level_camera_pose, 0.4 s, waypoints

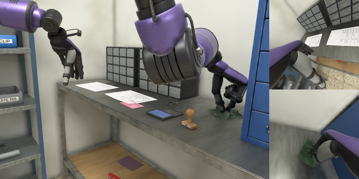R 436 295 938, -1 100 0, 100 1 1, 0, tips 27 71 215, 29 96 217, 12 78 110, -18 75 98, -39 73 89. L -347 199 1160, 0 100 0, -11 0 -99, 168, tips 26 19 216, 37 -182 218, 7 -183 219, -22 -184 213, -49 -181 180. Camera 1207, 0 22 98, 100 -1 0
R609574484499600500600501501000t500500500i500500500m500500500r500500500l500500500 L413550540500600500489500401168t500500500i500500500m500500500r500500500l500500500

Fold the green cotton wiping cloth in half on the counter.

R609571484499600500600501501001t501515495i502486495r500501499l501499500
